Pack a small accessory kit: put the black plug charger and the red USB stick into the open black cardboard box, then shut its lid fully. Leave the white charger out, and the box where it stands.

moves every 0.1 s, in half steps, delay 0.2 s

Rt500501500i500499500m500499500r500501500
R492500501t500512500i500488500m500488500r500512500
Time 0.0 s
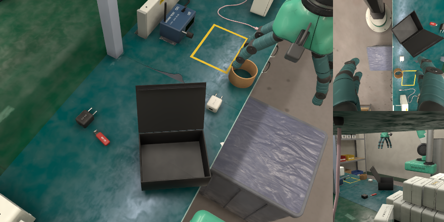C559 R554602333500600500414500550126t518426647i518574647m482574647r482426647e549512263

R481502503
R469504508t500511499i500489499m500489499r500511499
R460504511t500507499i500490499m500490499r500510499
R452504511500502500500t500506500i500489500m500489500r500511500
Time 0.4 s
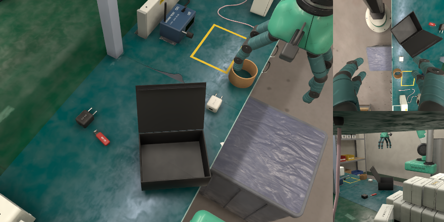C559 R551602334500600500414500550107t518438647i518562647m482562647r482438647e548512263

R446506513t500505500i500488500m500488500r500512500
R438508513t500506500i500488500m500488500r500512500
R431510515t500507500i500488500m500488500r500512500
R427510516t500508500i500488500m500488500r500512500
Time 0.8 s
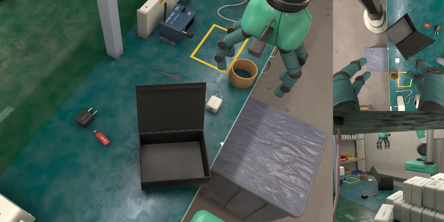C559 R540603337500600500414500551087t518445646i518549647m482549647r482451647e545513266

R423512519500502502500t500509500i500489500m500489500r500511500
R419516519t500509500i500495500m500495500r500505500
R412518520t500509500i500495500m500495500r500505500
R406520519502502500500t500511500
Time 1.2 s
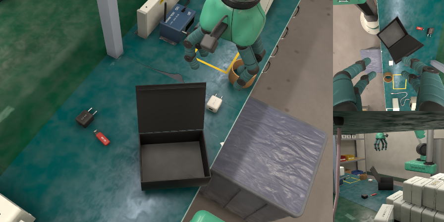C559 R526605340500600500415500552067t518454646i518537647m482537647r482463647e541514270

R404522521t500504500i500491499m500491499r500509499
R402524523t500515498i500475494m500475494r500525494
R404526523500502502500t500505499i500493499m500493499r500507499
R402532525t500501500i500507501m500507501r500493501
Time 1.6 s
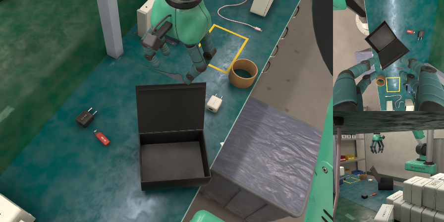C559 R504610344501600500415500553045t518465646i518527645m482527645r482473645e530519279

R402538525
R402544521500502500500
R402548519
R408554520r500499500
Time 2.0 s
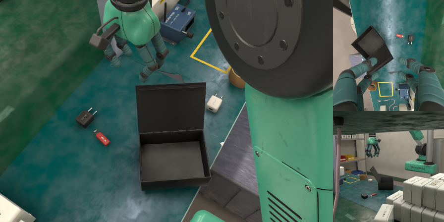C559 R486616349500600500416500554048t518467646i518531646m482531646r482468646e522525286

R414562520502502502500
R422572521
R427578520
R439582518500502502500
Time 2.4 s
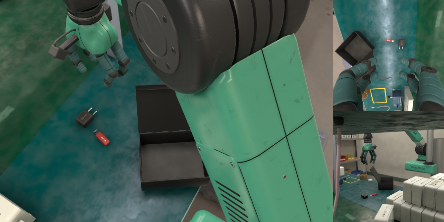C559 R468628353500600500417500555051t518467646i518534646m482534646r482466646e509535294

R447584515
R458584510
R465580505502502500500
R471578504
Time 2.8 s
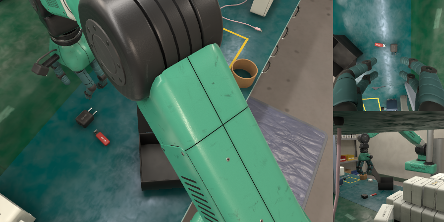C559 R455645356500600499417500556051t518467646i518534646m482534646r482466646e499549302

R477574503
R483568504
R490562503
R494558501500502500500
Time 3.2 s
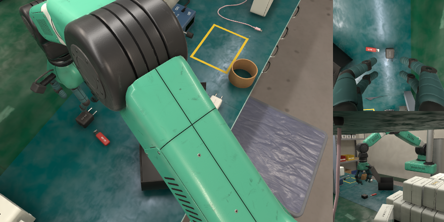C559 R450661357500600500418500557051t518467646i518534646m482534646r482466646e492560306

R496550501
R498544502
R500536500
R500524500
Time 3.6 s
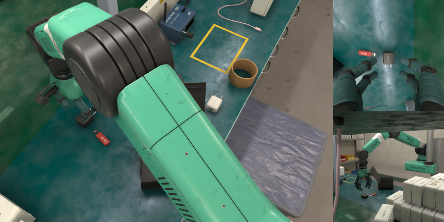C559 R448674357500600500418500557051t518467646i518534646m482534646r482466646e489570309

R500510500
hold
hold
R500500500t500501500i500499500m500499500r500501500
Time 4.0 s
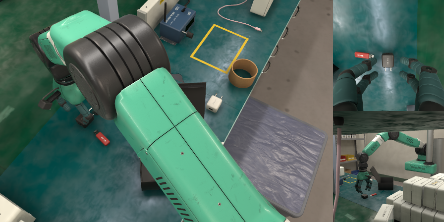C559 R448677357500600500418500557051t518467646i518534646m482534646r482466646e488572309

R500506500t500503500i500496500m500496500r500504500
R502510498t500510498i500485497m500485497r500515497
R500516498t500504499i500494499m500494499r500506499
R500522498t500499501i500501501m500501501r500498501
R500528498i500507502m500507502r500493502
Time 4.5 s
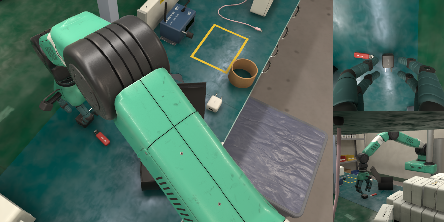C559 R449678357500600500418500557038t518472645i518526645m482526645r482474645e488572310

R500530500
R500526500t500499500
R502524500
R502518500
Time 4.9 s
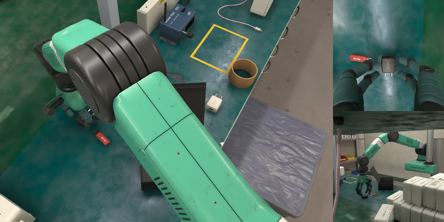C559 R449684357500600500418500557045t518469647i518531647m482531647r482469647e487576311

R500514500500502502500
R498508500
R500504500500500500500
hold
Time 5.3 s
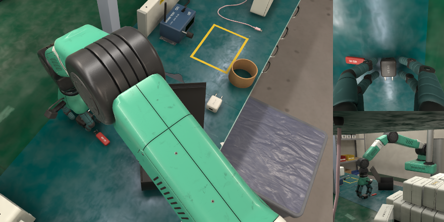C559 R449687357500600500419500558046t518469647i518531647m482531647r482469647e487578311

hold
Rt500505500i500495500m500495500r500505500
hold
Rt500505500i500494500m500494500r500506500
Rt500505500i500494500m500494500r500506500
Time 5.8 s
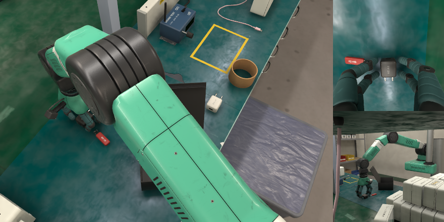C559 R449688357500600500418500558039t518472647i518528647m482528647r482472647e487578311

Rt500505500i500495500m500495500r500505500
Rt500505500i500494500m500494500r500506500
Rt500503499i500495498m500495498r500505498
Rt500508497i500488496m500487496r500512496
Rt500513495i500480492m500480492r500520492
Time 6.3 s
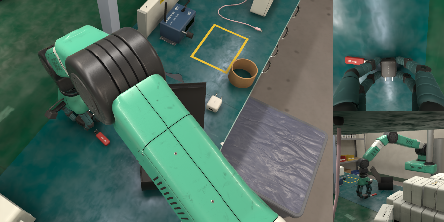C559 R449687357500600500418500558032t518476647i518524647m482524647r482476647e487578311

Rt500514495i500480492m500479492r500521492
Ri500480493
hold
Rm500481493
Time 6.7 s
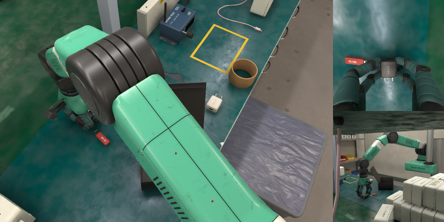C559 R449688357500600500418500558029t519477646i518522646m482522646r482477646e487578311

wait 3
R500490500
R500482500
R500474498
R501470496
R501462494
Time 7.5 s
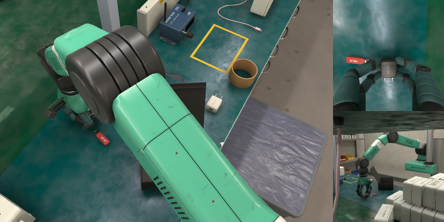C559 R449686357500600500418500558029t519477646i518522646m482522646r482477646e487577311

R503460490500496500500
R506458485500492500500
R511458477500488500500
R516456470500484500500
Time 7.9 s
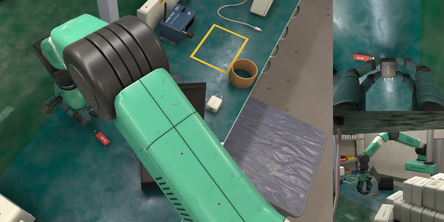C559 R449678356500600500417500556029t519477646i518522646m482522646r482477646e489569308

R521458465500482500500
R528462461498482500500
R536466459498482500500
R544470458500480498500
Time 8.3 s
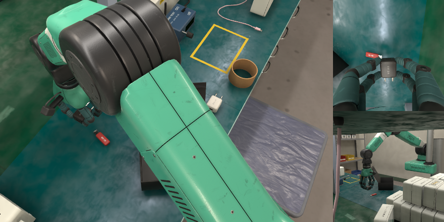C559 R453669349499600500412499547029t519477646i518522646m482522646r482477646e492557303

R550474457500480498500
R553480455500478500500
R559484456498478500500
R562486458498478500500
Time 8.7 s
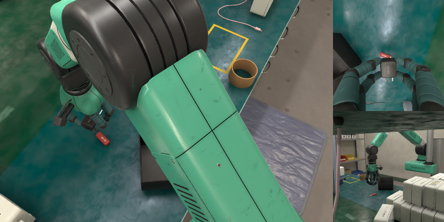C559 R461664341500600501407500536029t519477646i518522646m482522646r482477646e496549299

R566486463500478500500
R569490465500476498500
R571494468500476498500
R573498472498478500500
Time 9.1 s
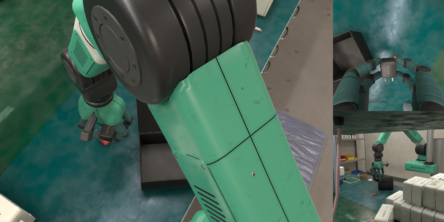C559 R473661333499600500402499520029t519477646i518522646m482522646r482477646e503539295

R576500476498478500500
R577502481500478498500
R575504482500478498500
R571508484500484500500
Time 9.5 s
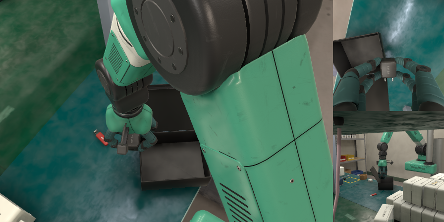C559 R488660327499600500400499504029t519477646i518522646m482522646r482477646e511533293

R568512487500490500500
R564518489
R560528492
R547538496
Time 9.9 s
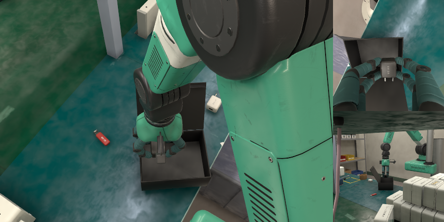C559 R503662324499600500400499492029t519477646i518522646m482522646r482477646e519531294

R535546499
R522550499
R514548500
R506544501
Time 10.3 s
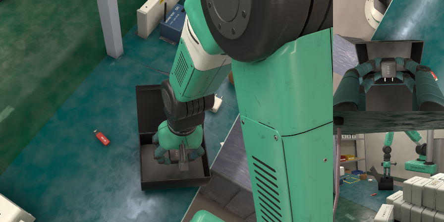C559 R514669323500600500400500491029t519477646i518522646m482522646r482477646e523534300

R502542498
R500536498
R500532498
R500526502
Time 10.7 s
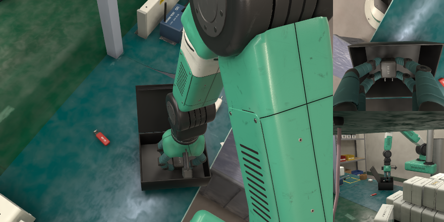C559 R515680322500600500400500491029t519477646i518522646m482522646r482477646e521543309

R500522500
R500512500
hold
hold
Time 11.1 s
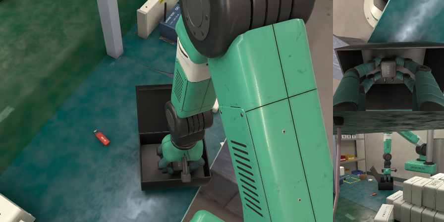C559 R515684322500600500400500491029t519477646i518522646m482522646r482477646e520547312

R500500500
R500504500
R500508500
R500508502
R500506502
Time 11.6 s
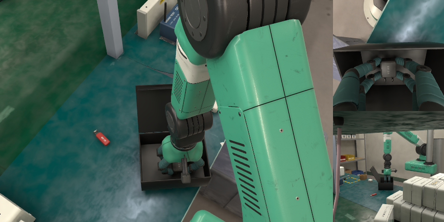C559 R515685322500600500400500491029t519477646i518522646m482522646r482477646e519548312

R500506500
R500506500
hold
R500500500
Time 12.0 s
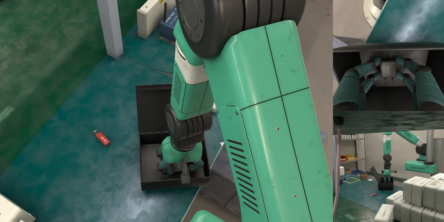C559 R515687323500600500400500491029t519478646i518522646m482522646r482478646e519549313

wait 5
Rt500508498i500489497m500489497r500511497
Rt500501500i500499500m500499500r500501500
Rt500498500i500502500m500502500r500498500
Rt500496500i500504500m500504500r500496500
Rt500496500i500504500m500504500r500496500
hold
Rt500498500i500502500r500498500
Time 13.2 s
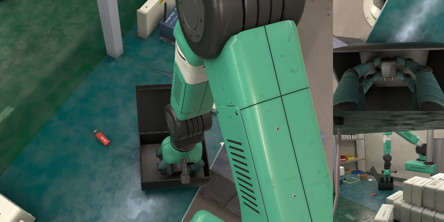C559 R515687323500600500400500491035t519474646i518525646m482525646r482475646e519549313

Ri500502500m500502500r500498500
Rt500499500
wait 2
R500492500t500499500
R502482500
R502474500
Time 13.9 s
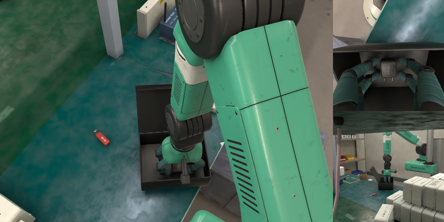C559 R515686323500600500400500491041t519471646i518529646m482529647r482471647e519549313

R500470500
R498466500
R498460498
R498456498
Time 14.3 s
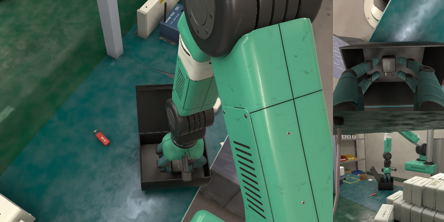C559 R515681323500600500400500491042t519471646i518529646m482529647r482471647e520545310

R496452499
R492450501
R486446500
R474448500
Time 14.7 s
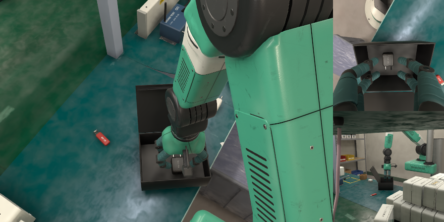C559 R515672322500600500400500491042t519471646i518529646m482529647r482471647e522537304

R460454500500498500500
R447468503500490500500
R439480506498480500500
R432488509498474500500
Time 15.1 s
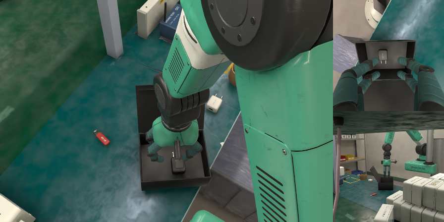C559 R507661322500600501401500489042t519471646i518529646m482529647r482471647e521530294

R428494510500472500500
R430502512500472500500
R429508516500472502500
R430512523500472502500
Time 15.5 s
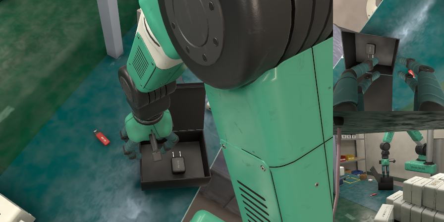C559 R495660324500600500404500472042t519471646i518529646m482529647r482471647e515531292

R434514525500474500500
R436518527500474500500
R440520528500474502500
R445524531500474502500
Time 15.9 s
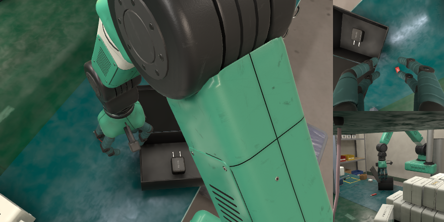C559 R479663329501600500412500452042t519471646i518529646m482529647r482471647e505538295

R451526532502476500500
R459530531502476500500
R466534530500478500500
R474536527500480500500
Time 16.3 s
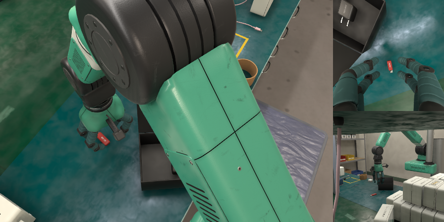C559 R468668336500600500422500437042t519471646i518529646m482529647r482471647e498546299

R479538523500482502500
R485538518502488502500
R490540515502494500500
R495536509500498500500
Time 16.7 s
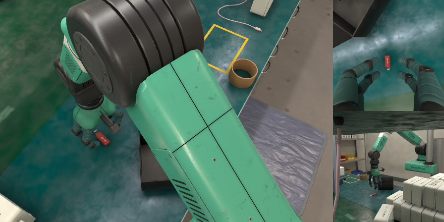C559 R464676340500600500431500428042t519471646i518529646m482529647r482471647e494555303

R497532506
R501524504
R501520504
R500512502
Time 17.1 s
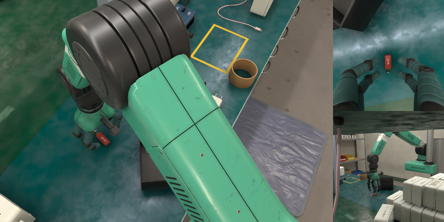C559 R463683342500600499431500427042t519471646i518529646m482529647r482471647e493560306

hold
R500500500
hold
hold
R500502500t500505500i500495500m500495500r500505500
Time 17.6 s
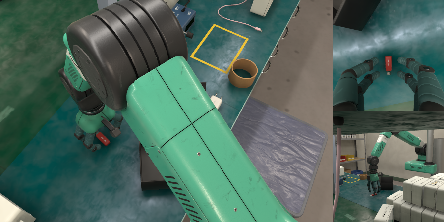C559 R463684342500600500431500427042t519471646i518529646m482529647r482471647e492561307

R498506500
R498510500m500495500
R498512500502500500500t500505500i500495500m500495500r500505500
R500512500t500504499i500495499m500495499r500505499
R500512498t500503500i500497500m500498500r500503500
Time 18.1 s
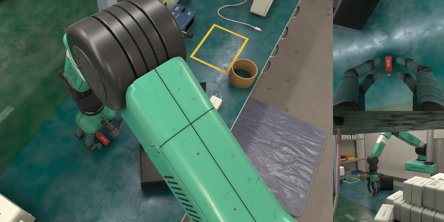C559 R463685342500600500431500427033t519475646i518525646m482525646r482475646e492562307

R500510500t500505499i500493498m500493498r500507498
R500508500t500499500i500501500m500501500r500499500
R500508500t500499501i500501501m500501501r500499501
R500508500m500503501r500497501
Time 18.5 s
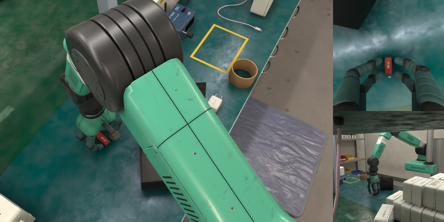C559 R463688342500600501431500427022t519481646i518519646m482519646r482481646e491564307

hold
R500504500
R500500500
hold
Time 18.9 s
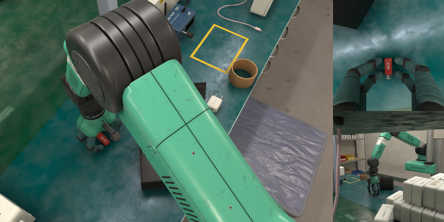C559 R463689342500600500431500427026t519479647i518521647m482521646r482479646e491565308

Ri500501500
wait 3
Rt500506500i500495500m500495500r500505500
hold
Rt500506499
Rt500506500i500495500m500495500r500505500
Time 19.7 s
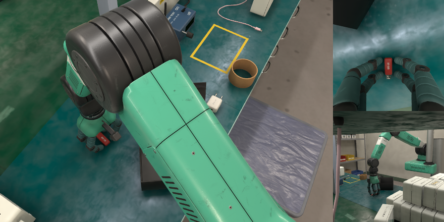C559 R463689342500600501431500427022t519481647i518520647m482520646r482481646e491565308

Rt500506500i500495500m500495500r500505500
Rt499500500i500499500m500495500
Rt500503498i500495498m500496498r500504498
Rt500507496i500489495m500491496r500509496
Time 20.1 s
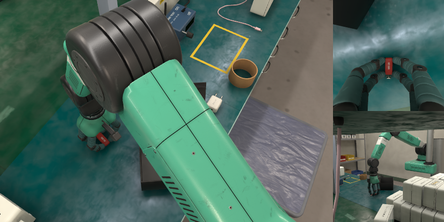C559 R463688342500600501431500427015t519486648i518517647m482516647r482485647e491564308

Rt500511495i500485494m500487494r500513494
Ri500486495
Ri500487495
hold
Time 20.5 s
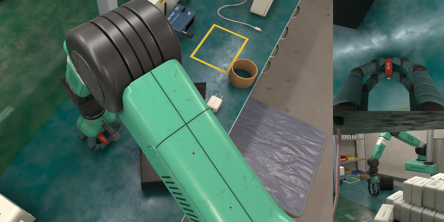C559 R463689342500600501431500427013t519486646i518515646m482515646r482486646e491565308

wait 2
R500492500
R500486498
R500478498
R500476498
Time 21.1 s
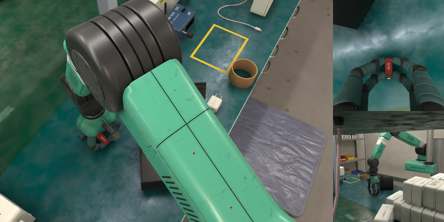C559 R463688342500600501431500427013t518486646i518516646m482515646r482486646e491564307

R500472498
R503470496500498500500
R503466492500492500500
R505464491500484500500
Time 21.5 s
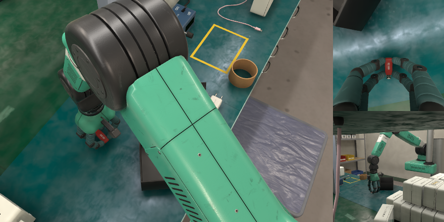C559 R463683342500600501431500427013t518486646i518516646m482515646r482486646e492560306

R508462485500478500500
R510460483500476500500
R517460478500474500500
R522462473500472500500
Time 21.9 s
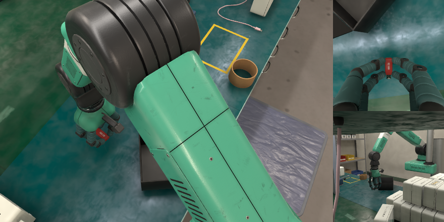C559 R464675339500600501441500420013t518486646i518516646m482515646r482486646e494554303

R528466470500470500500
R535470468498470498500
R540476471498468498500
R544480474498468500500
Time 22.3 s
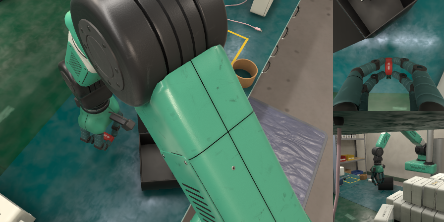C559 R469668334499600501458501409013t518486646i518516646m482515646r482486646e498546298

R550484475500468500500
R556486476500468500500
R558490478500466498500
R557494482500468498500
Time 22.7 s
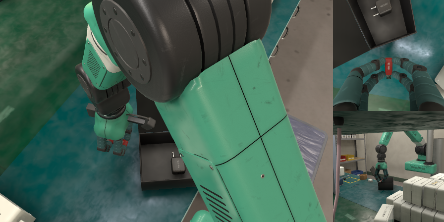C559 R481663328499600500483500401013t518486646i518516646m482515646r482486646e506537294

R557500484498468498500
R560506488498470500500
R557512494500482500500
R553518497500494500500
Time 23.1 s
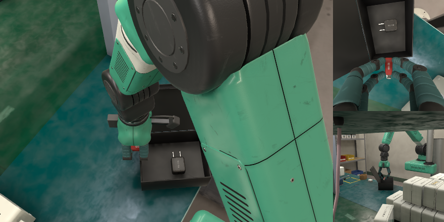C559 R491663324500600500503500400013t518487646i518516646m482515646r482486646e510534294

R545526498
R536536499
R524542501
R514546502
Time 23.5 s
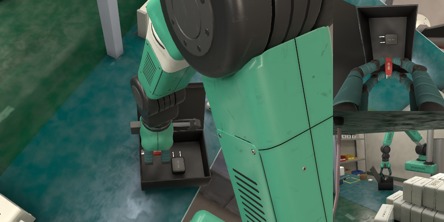C559 R501667324500600500509500400013t518487646i518516646m482515646r482486646e515534297

R504544501
R498540500
R494536499
R492532499
